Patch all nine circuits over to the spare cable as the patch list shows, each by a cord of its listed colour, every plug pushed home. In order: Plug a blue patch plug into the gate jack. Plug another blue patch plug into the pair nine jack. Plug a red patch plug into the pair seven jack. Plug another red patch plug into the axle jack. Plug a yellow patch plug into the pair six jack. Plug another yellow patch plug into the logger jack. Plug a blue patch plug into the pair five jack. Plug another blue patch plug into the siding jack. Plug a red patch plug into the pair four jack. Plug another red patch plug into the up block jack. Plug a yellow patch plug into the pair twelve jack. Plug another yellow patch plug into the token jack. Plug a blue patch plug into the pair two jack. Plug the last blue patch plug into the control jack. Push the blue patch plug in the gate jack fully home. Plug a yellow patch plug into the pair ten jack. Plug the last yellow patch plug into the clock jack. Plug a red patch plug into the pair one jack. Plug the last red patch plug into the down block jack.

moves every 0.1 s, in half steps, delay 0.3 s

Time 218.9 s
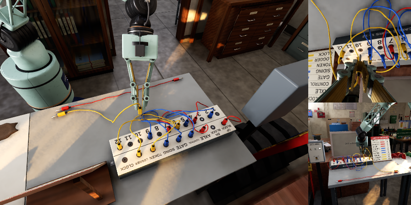C552 R493626347498576435600501499013e409480425

R512518446
R512536443
R510554452496498498500
R507560471
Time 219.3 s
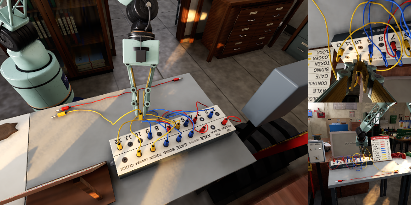C552 R495628338497577436600502498013e411483420

R503562491
R502550503
R499538503
R489522502
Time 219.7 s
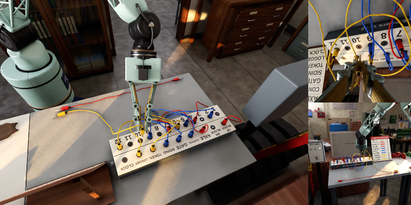C552 R496640331498576435600501499013e419489414

R483510500
R487500499
hold
R498500501501502502500
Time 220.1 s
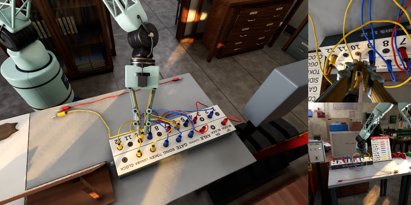C552 R495646331499575434600501499013e421491413

hold
hold
R499500498
hold
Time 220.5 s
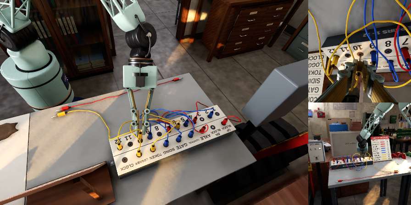C552 R494645331498576435600501499013e421491413

R499504498
R500510500
R500518500
R500524500
R498530501
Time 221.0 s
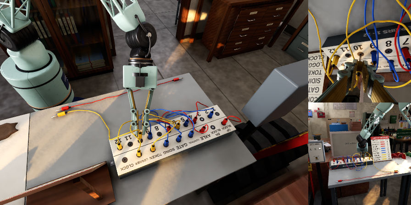C552 R494646331498576435600501499013e421491413

R498534501
R499536503
R499536503
R500528500
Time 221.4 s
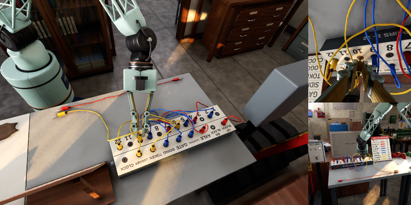C552 R494651331498575434600501499013e424494412

R500520500
R498512501
R498504501
R498502501
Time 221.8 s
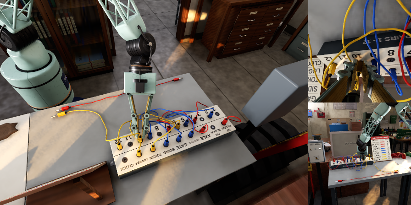C552 R494654331498574433600501499013e426495412

R499502503
R499502503
hold
R499502503503500501514
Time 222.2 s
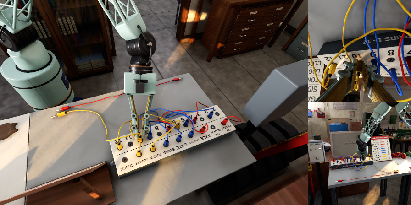C552 R494654331498575434600501499013e426495411

R499502503503500501506
hold
hold
hold
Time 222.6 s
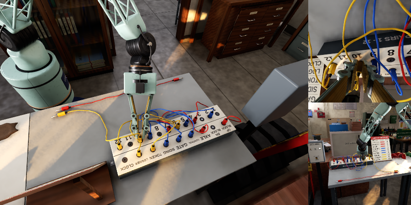C552 R494654331498575434600501499016e426495412

hold
R500498500
R498490508
R497482521
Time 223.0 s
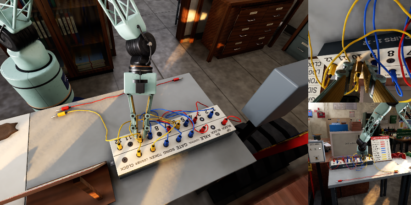C552 R494654332498576435600501499019e426495411

R494470538
R487464552
R477460572498506501500
R468464585497514502500
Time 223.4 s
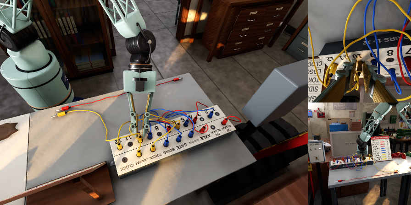C552 R493651335499576435600501499019e423492415

R460468590493526507500
R451472587491536508500
R446482583491540511500
R437488577491542511500
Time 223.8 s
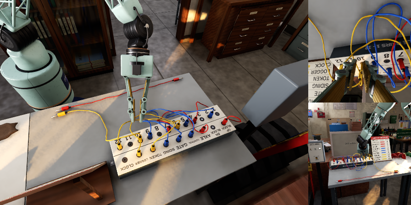C552 R488643350495574433600501493019e419486426

R430494567491542511500
R421494559491542511500
R412496545491542511500
R407498537491544511500
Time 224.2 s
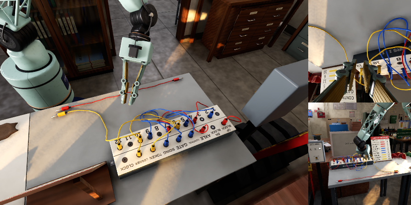C552 R476639367474569432595503468019e422487436

R403504528491544511500
R405510521491542511500
R404514512491542511500
R401518505491544511500
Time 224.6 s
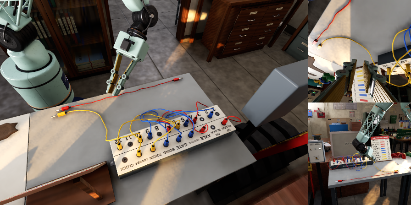C552 R458638375453563438582504443019e425489437

R402528495491544508500
R403538489491542508500
R407546484492536510500
R415550483494530509500
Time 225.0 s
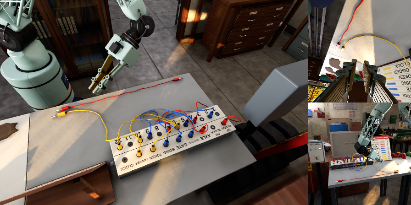C552 R438642377434555449563503422019e429493431

R431548484496518505500
R448542487498508501500
R464530490
R479520490
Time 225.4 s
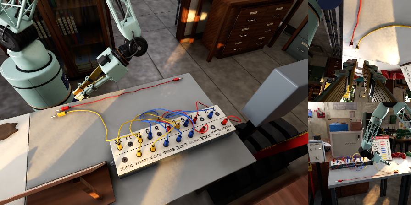C552 R419651374421549463543500410019e436501420

R489510495
hold
hold
hold
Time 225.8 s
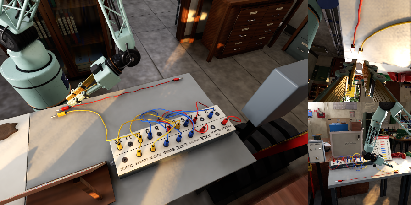C552 R412657371420549464541500409019e438503416

R491508494500502500500
R480518489500504500500
R470532482500506500500
R465540480500506500500
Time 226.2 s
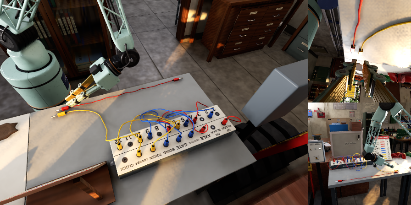C552 R412657371421549464541500409019e438503416

R466544479500506500500
R473544485502504499500
R480536489
R487524495
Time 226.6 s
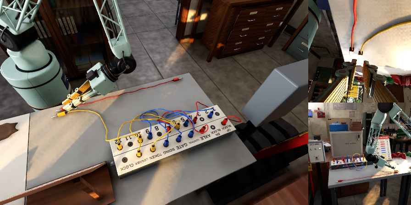C552 R405664367419548468537500407019e441509408

R494512499499500498500
hold
R500502500
R500502500502500499491
